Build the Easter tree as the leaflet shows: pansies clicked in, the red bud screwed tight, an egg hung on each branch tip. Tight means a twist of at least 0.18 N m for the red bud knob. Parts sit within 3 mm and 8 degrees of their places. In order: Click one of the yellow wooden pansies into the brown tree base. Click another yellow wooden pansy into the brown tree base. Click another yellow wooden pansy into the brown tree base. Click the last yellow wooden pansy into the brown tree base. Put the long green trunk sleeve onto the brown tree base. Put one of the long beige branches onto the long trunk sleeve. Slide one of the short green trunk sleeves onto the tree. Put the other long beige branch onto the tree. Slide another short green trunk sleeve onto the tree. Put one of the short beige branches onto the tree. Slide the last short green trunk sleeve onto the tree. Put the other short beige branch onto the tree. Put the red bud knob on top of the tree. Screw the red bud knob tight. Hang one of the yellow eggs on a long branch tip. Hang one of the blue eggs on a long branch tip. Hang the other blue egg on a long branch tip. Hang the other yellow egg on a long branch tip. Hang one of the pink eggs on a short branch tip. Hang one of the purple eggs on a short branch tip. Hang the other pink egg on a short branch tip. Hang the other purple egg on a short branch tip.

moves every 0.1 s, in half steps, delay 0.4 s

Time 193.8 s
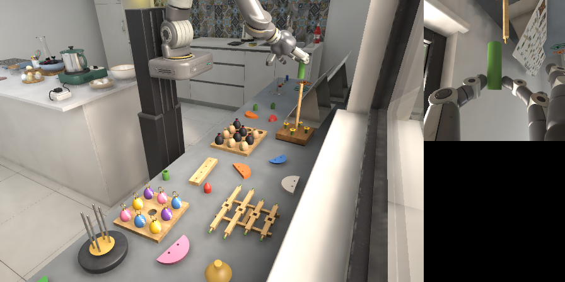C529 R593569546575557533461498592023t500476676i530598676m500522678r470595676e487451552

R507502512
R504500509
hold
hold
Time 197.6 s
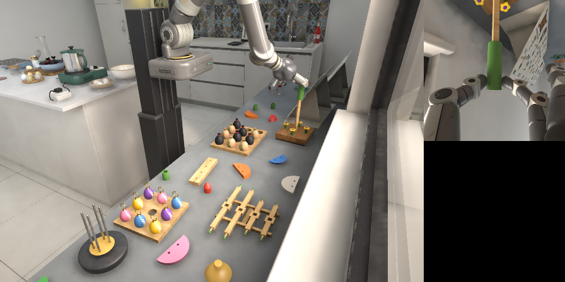C529 R598600554575557534460498592023t500476676i530598676m500522678r470595676e510469538

R501542502
R501540502
R500542503
R501544502
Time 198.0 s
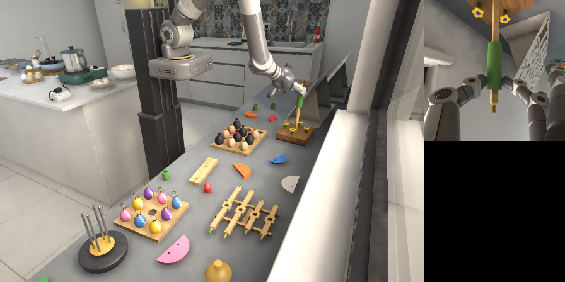C529 R597611554575557534460498592023t500476676i530598676m500522678r470595676e516476534

R501544502
R501544502
R501542502
R501540502
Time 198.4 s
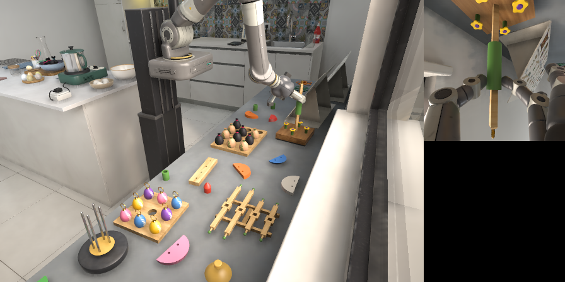C529 R597619554575557534460498592023t500475676i530598676m500522678r470595676e522484531

R501536502
R500532500
R500526500
R500522500
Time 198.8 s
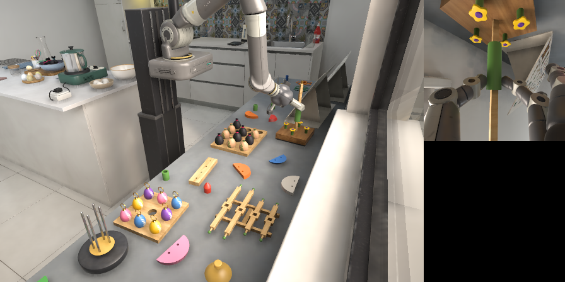C529 R597629554575557534460498592023t500475676i530598676m500522678r470595676e527492528

R500518500
R500514500
R500508500
R500506500
